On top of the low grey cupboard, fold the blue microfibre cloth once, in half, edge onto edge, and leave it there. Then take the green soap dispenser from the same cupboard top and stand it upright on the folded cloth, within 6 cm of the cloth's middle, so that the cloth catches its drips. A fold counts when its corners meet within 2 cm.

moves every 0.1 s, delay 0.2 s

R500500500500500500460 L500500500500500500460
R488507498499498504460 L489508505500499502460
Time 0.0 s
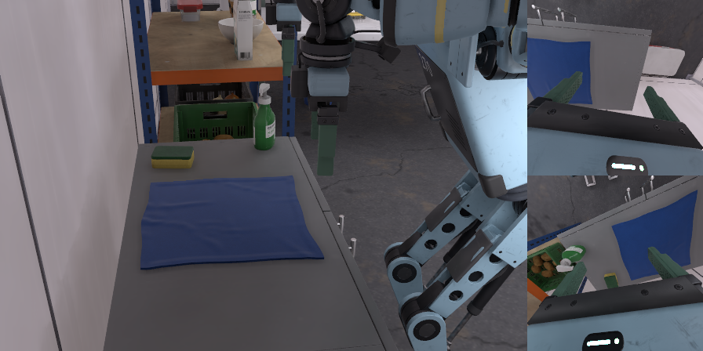C527 R509577528501600500499500400110e521530604 L516578425499600500499500400110e589523401

R469517495498495509460 L473519514500498506460
R457525493498494512460 L462527520499498509460
R454526492497493514460 L458529521499498510460
R454525491497493515472 L458529521500498510468
R455524491497493515500 L459528521500498510500
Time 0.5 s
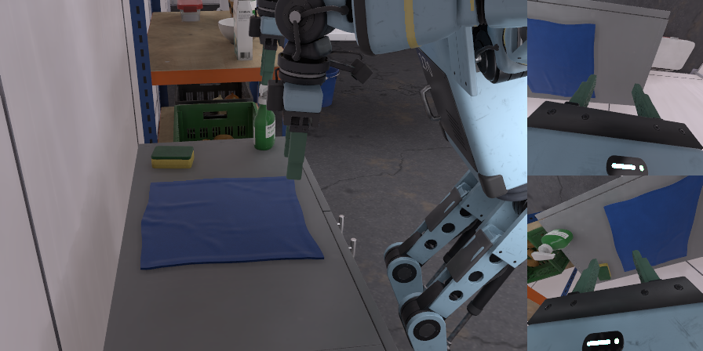C527 R495585525487599497506498400053e520534603 L503587431490600499501499400057e582520404

R455525491497493515500 L459528521500498511500
R454526492497493515500 L458528521500498511500
R455525491497492515500 L458528519499497511500
R456526491497492515500 L458529518499497511500
R457528492497493515500 L458531516500498510500
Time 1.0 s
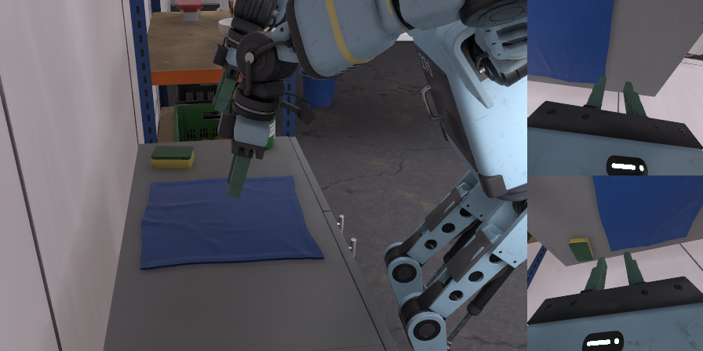C527 R470599521462592488521496402032e518542600 L481602443473596497506499400032e561517413

R458530492497493515500 L458532513500498510500e467525515
R461531492497493515500 L459533508500498511500e473534508
R464533492497493515500 L460534505500498511500e476538507
R467535494497494511500 L461535502499499508500e475539511
R471538496498496506500 L463536499499499505500
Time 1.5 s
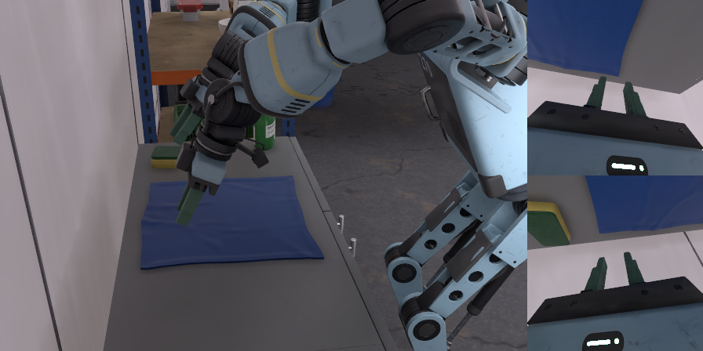C527 R448615516441578478534499406032e518555595 L458620449456590495511500401032e542527423

R479528497 L473526498
R492513498500500502500 L489511498
L498500499
hold
hold
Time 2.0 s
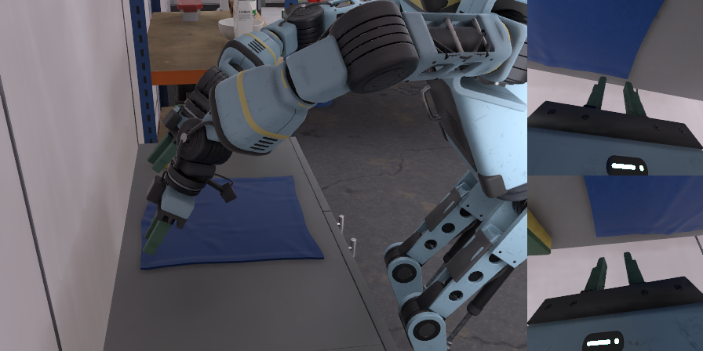C527 R437628515436572473539500408032e521568586 L445633449451587494512500401032e532542430

hold
hold
R500501499 L500500499
hold
hold
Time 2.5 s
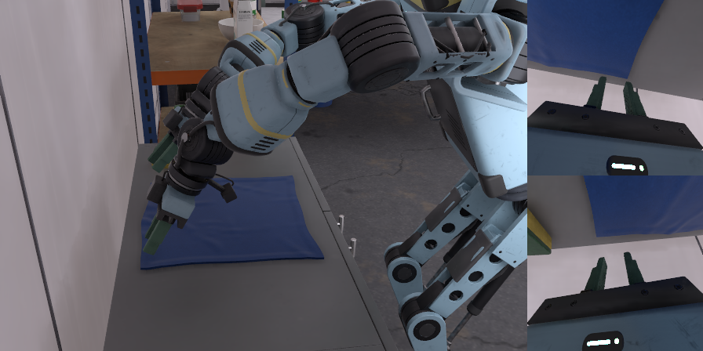C527 R437628515436572473539500408032e521568586 L445633449451587494512500401032e532542430

hold
R500502500 L498501500
R500516498500500499500 L492508499501500496500
R499530496501500498500 L486515499501500493500
R498529497 L489517499501500495500
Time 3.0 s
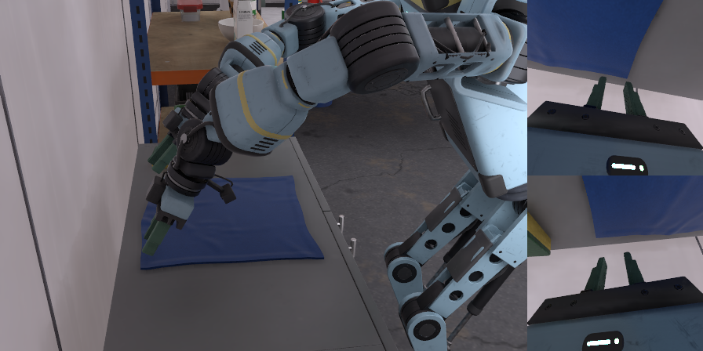C527 R437630514436572473539500408032e521568586 L445633449451587494512500401032e532542430

R497519499 L495513500
R499511500 L499507500
R501506500 L500504500
R500504500 L500504500
R500504500500500499500
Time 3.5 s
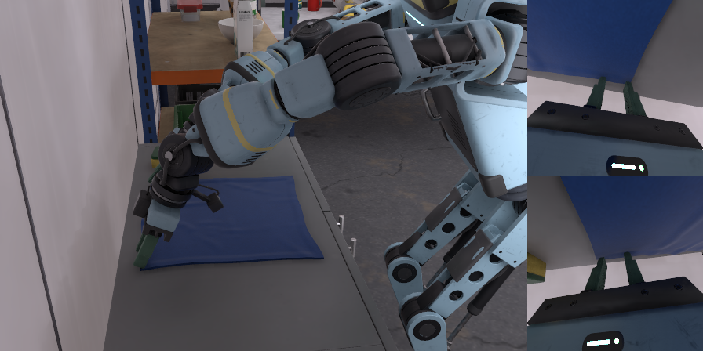C527 R436641513437573474539500408032e525576577 L441640449456590495512500401032e528550435

hold
hold
R501503498500500499490 L500504502500500499490
R502503495500500499490 L499504505500500499490
R503503493500500500490 L499504506499500500490
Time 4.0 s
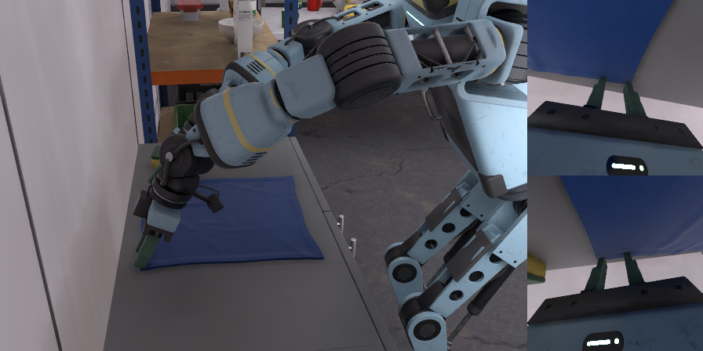C527 R436641513437573473539500408032e525576577 L441640449456590495512500401031e528550435

R503503493 L499504506499500500490
R502503496500500499490 L500504503500500499493
R501503499500500499490 L500504501500500499494
R501503499500500499490
R500503500501500499494
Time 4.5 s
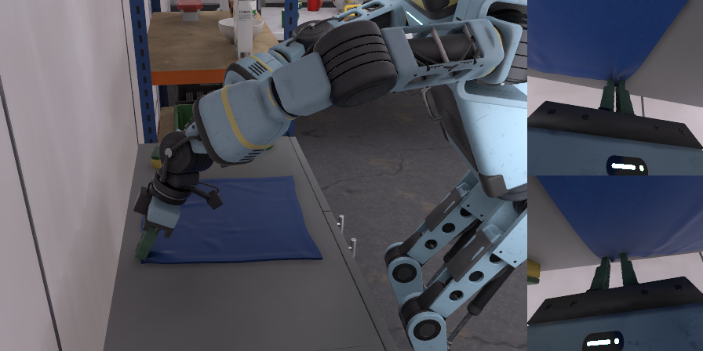C527 R437641511437573473539500408013e526576575 L440640452456590495512500401005e527550436

R500503500501500499495
hold
hold
R507493501500500500500 L508494500500500500500
R514484501499500501490 L516485501
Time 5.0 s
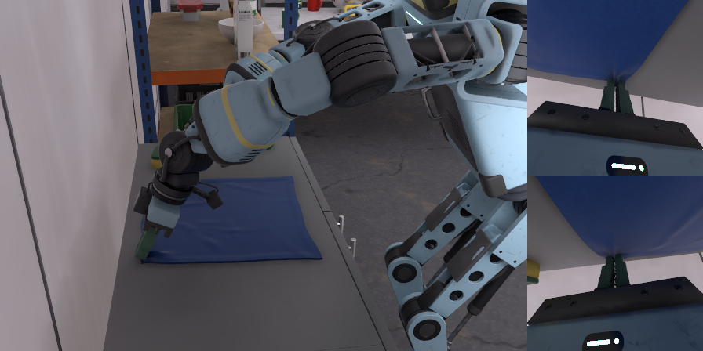C527 R437641511437573474539500408004e526576574 L440640452456590495512500401005e527550437

R516477503499500502500 L518477502
R520475503499500502500 L522476502500500501500e514479483
R526473503498500503500 L529474503e523480474
R532473503498500505500 L535474503500500501500
R537475504498500506500 L540474505500500502500
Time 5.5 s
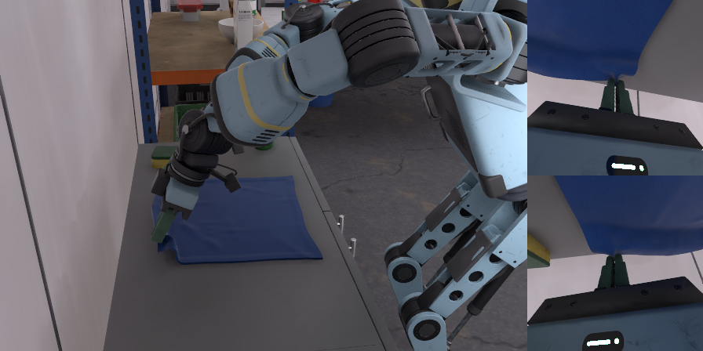C527 R446631512434570472539500408003e520568588 L450630453455589494512500401005e532540430

R542480505497500506500 L547480505499500502500
R544486505497500506500 L550486505500500502500e533493473
R546493504497500506500 L551493505500500502500e533502473
R547501504498500506500 L552501506500500502500
R545507505498500506500 L551507506500500502500
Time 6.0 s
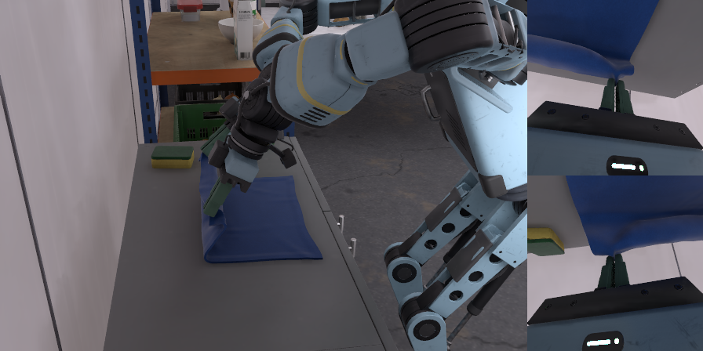C527 R468620514427561469539500408003e518561603 L474619455451587494512500401005e549532415

R543513504498500506500e500502494 L548513505
R541518502497501505500e498472471 L545518505499500501500
R538523502498500504500e501456451 L542523504499500502500
R534525504499500503500e506463447 L540525503
R521517504e507483463 L525517503
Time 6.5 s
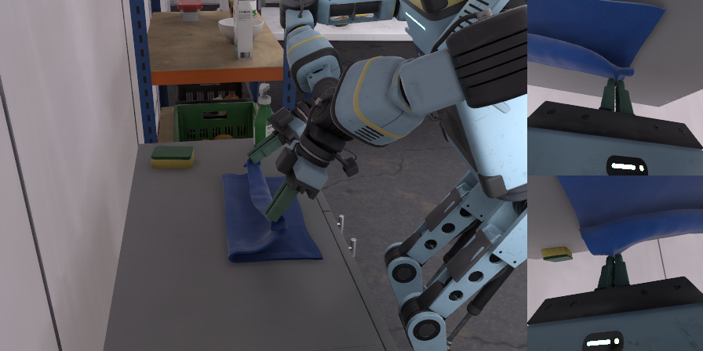C527 R492626516421551466539499408003e518559601 L501625458448585493512499401004e563539404

hold
L500501501
L500500500
hold
hold
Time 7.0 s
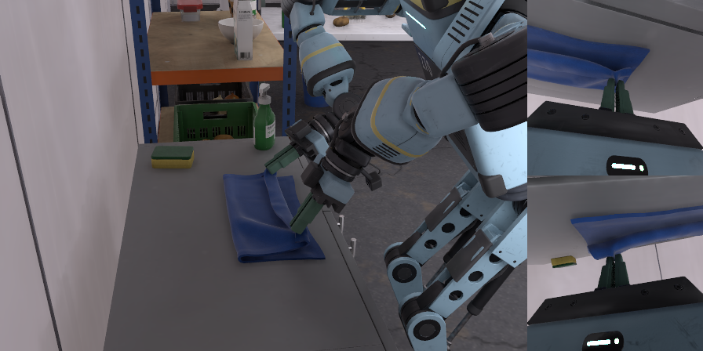C527 R499631517420550466539500408003e520549586 L509631459447585493512499401004e565544402

hold
R501500500
R501500500
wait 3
Re501496496
Re504489487
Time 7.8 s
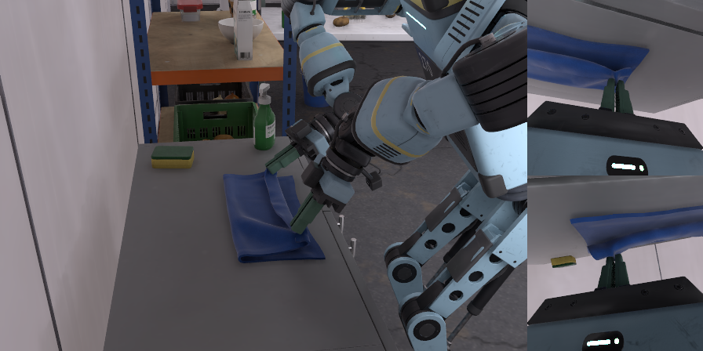C527 R500631517420550466539500408003e520549586 L509631459447585493512499401004e565544402

Re506484483
Re505487487
hold
hold
hold
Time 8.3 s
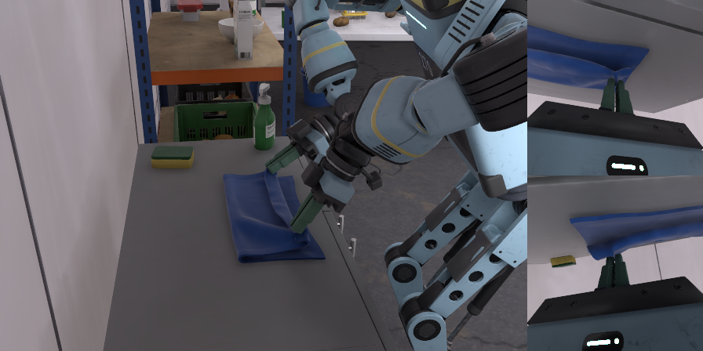C527 R500631517420550466539500408003e522544581 L509631459447585493512499401004e565544402

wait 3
R500500500500500500540 L500500500501500500536
R500500500500500500540e499502502
R500499500500500500540e498505505 L500500500500500500500
R500499500500500500540e499504503 L500500500
R500500500500500500540e500502500
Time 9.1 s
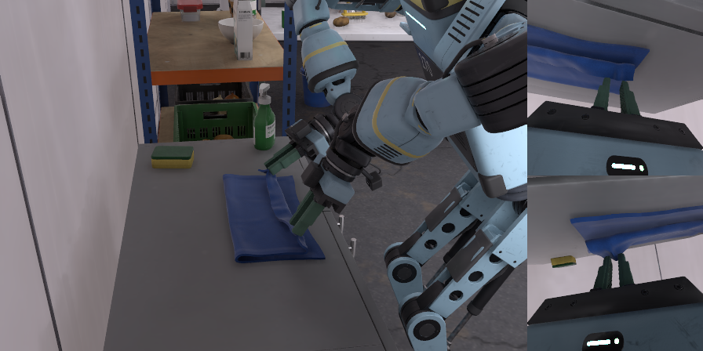C527 R499631517420550466539500408019e521544581 L509631459447585494512500401026e566544402

R500500500500500500540e500501500
R500500500500500500540
R500499500500500500533
R500500500
hold
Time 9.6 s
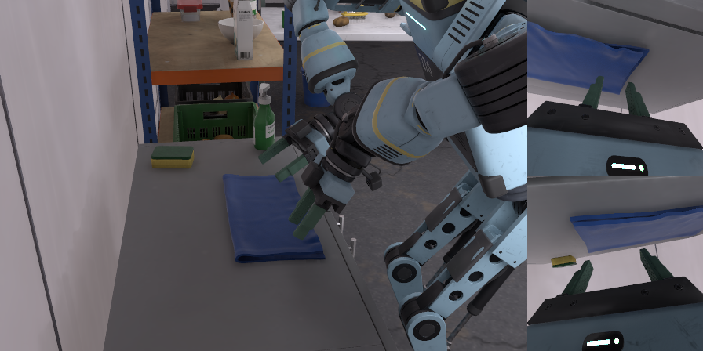C527 R500631517420550466539500408091e521545582 L509631459447585494512500401040e566544402

hold
Re499504503
R501495503500502500500 L501493498500500499500
R502484512500509500500e499495506 L502475493500500497500
R505476521500515500500 L504461485500499495500
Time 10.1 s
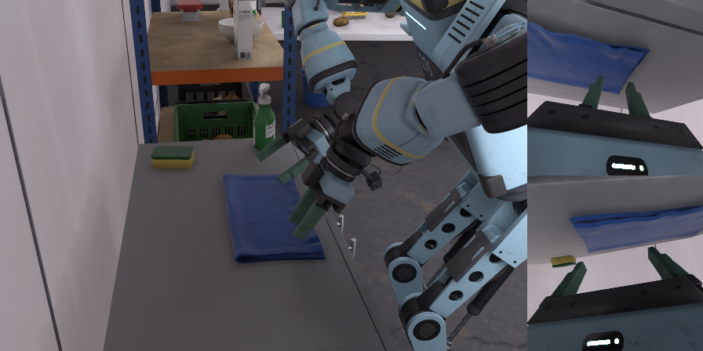C527 R500631517420550466539500408110e521545582 L509631459447585494512500401040e566544402

R508480531500517500500 L508461473500499493500
R510488539500518500500 L510468464501500493500
R510495543500518500500e499499507 L512475458501500493500e557561493
R511498543500518501500e499500506 L513479455501500492500e543555501
R511499543500518501500e498504508 L513480454500500492500e531540504
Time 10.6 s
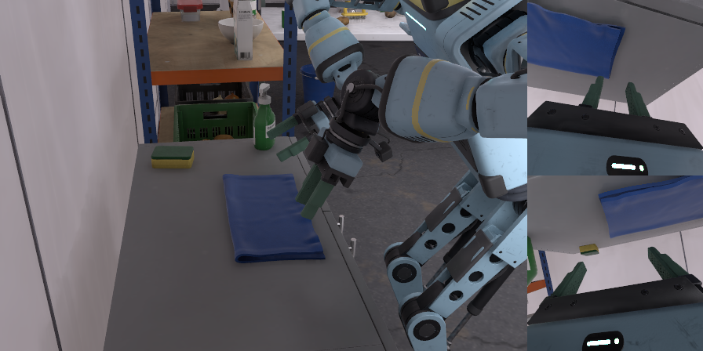C527 R503622531415550487514500401110e520542587 L513613447456589494512500401040e589553395

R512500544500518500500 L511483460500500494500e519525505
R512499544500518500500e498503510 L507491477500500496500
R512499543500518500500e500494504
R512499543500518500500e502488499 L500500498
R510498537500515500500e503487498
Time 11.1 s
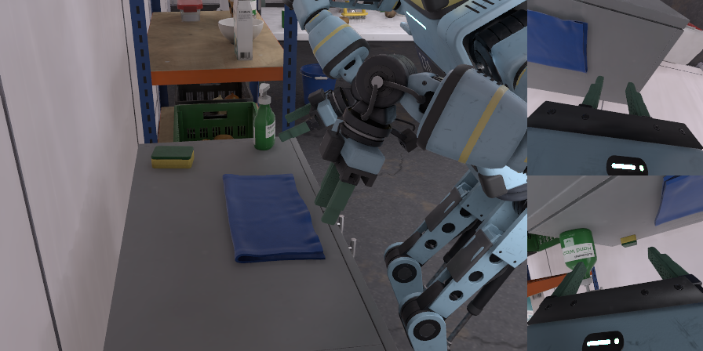C527 R509621554415550516481500402110e519543592 L518604428466594497511501401040e604573396

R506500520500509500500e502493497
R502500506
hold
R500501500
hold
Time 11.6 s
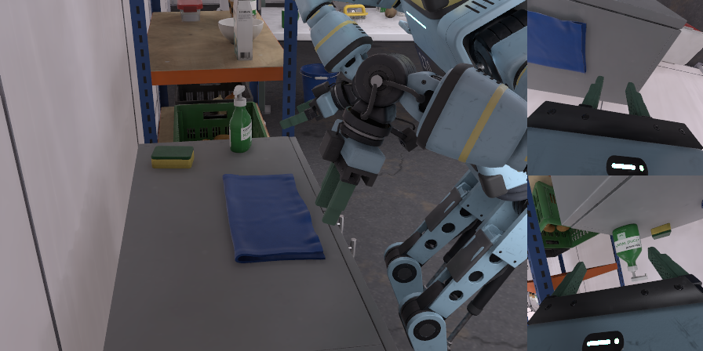C527 R513620569420550533461500408110e520538592 L518604427466594496512500401040e604572396

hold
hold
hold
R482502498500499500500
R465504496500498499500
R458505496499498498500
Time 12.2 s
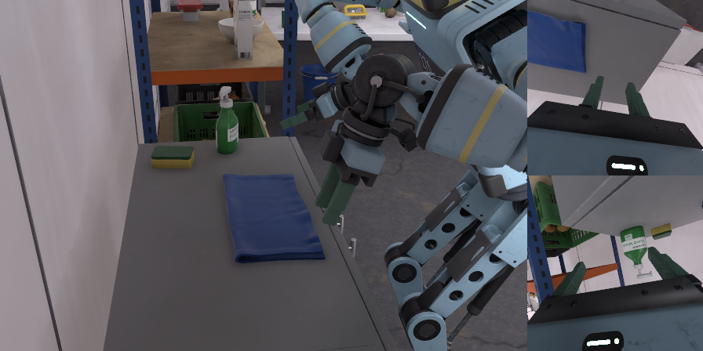C527 R513621569420550533461500408110e520539592 L518604427466594496512500401040e604572396

R458506497499497498500
R459507500
R460509502500498499500
R460510504499498499500e497511520
R460511507e496517525 L500499500
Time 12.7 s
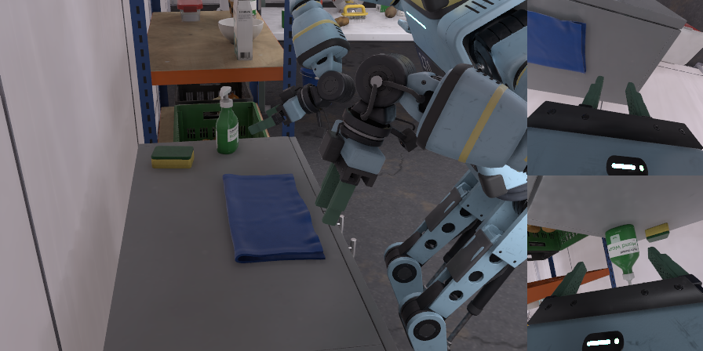C527 R492624567420552530465500406110e520536598 L518604427466594496512500401040e604572396

R462512510e497520523
R467512510e498519519
R481507507500500500500e499512510
hold
R500499500
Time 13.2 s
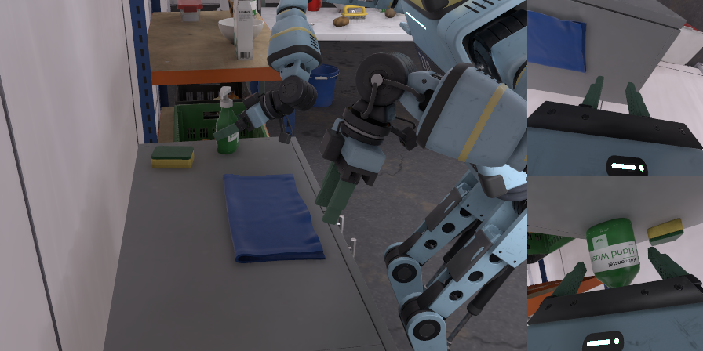C527 R471630571420553529466500406110e518544609 L518603427466594496512500401040e604572396

L500500500
R500500500500500500460
R500500500500500500460
R500500499500500500460
R500500500500500500460
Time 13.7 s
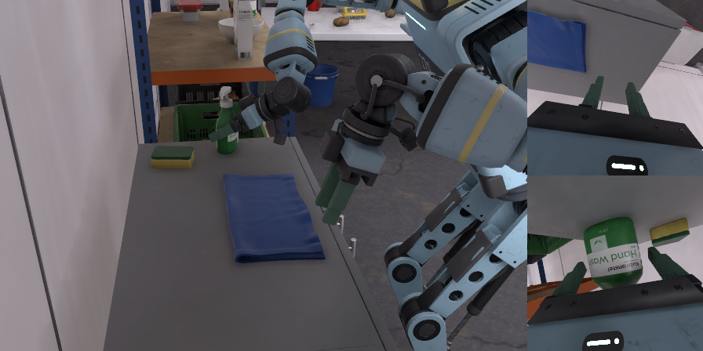C527 R469631572420553529466500406109e518545610 L518604427466594496512500401040e604572396

R500500500500500500460
R500500500500500500490
R501498498500500500490
R504484489500500500490
R507470477
